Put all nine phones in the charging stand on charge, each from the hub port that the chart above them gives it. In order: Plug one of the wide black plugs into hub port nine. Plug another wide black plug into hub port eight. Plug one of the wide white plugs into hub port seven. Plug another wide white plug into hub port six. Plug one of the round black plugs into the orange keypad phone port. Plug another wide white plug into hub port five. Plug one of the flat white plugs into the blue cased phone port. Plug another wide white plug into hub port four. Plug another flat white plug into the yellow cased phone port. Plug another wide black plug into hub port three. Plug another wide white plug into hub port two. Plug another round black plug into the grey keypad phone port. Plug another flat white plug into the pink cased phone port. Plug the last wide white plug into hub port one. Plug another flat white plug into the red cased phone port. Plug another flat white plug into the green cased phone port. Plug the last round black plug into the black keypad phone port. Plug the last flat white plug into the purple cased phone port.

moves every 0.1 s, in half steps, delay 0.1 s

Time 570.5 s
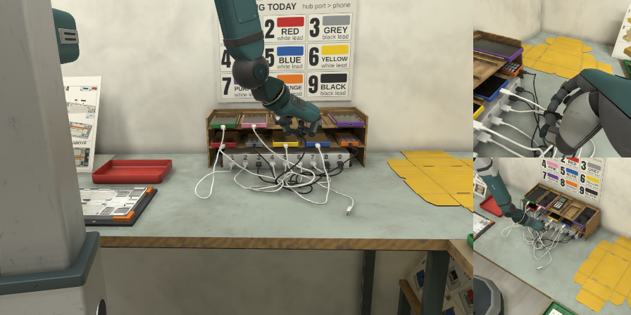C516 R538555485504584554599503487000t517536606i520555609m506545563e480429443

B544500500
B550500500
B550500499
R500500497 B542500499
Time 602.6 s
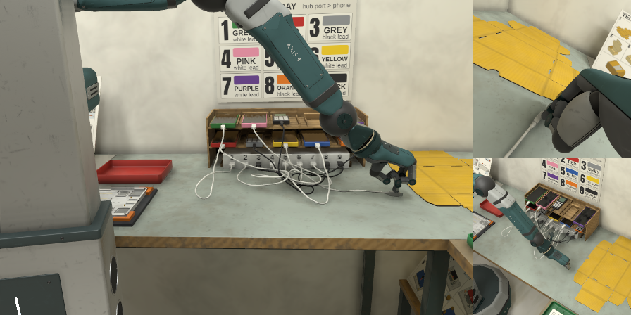C516 R589582462519595525597486481000t521544580i518548625m506543574e490473444

R502502510500498500500i499500500
R505504510
R505504510
R502506510500498500500
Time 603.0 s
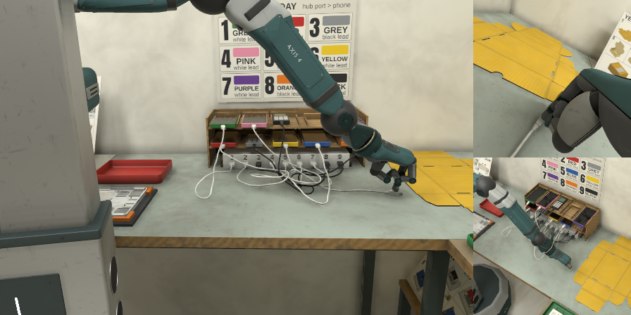C516 R590581464519595525597486482000t521544580i517547624m506543574e490474444

R502508510i499502500
R503510508
R503512508
Ri499503501
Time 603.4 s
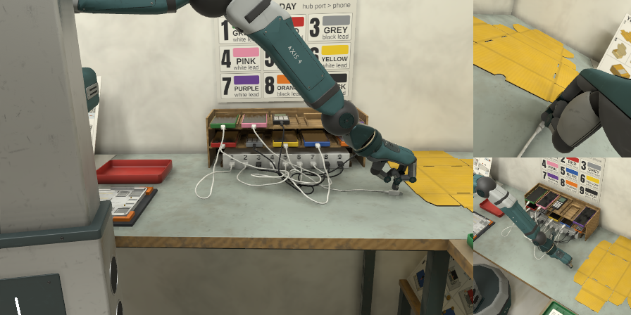C516 R591582466519595525597485483000t521544580i518545624m506543574e490475445

hold
hold
R497512500i499504501
hold
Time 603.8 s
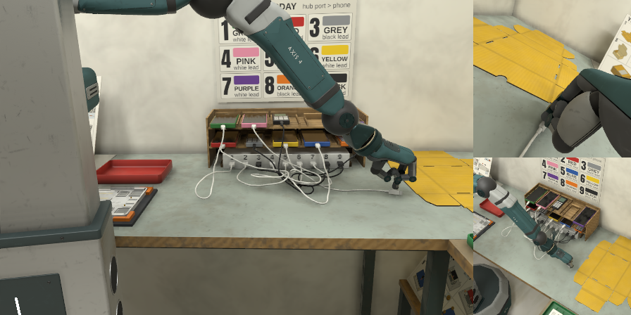C516 R591581466519595526597485483000t521544580i518546624m506543574e490476446

Ri499504501
Ri499505502
hold
hold
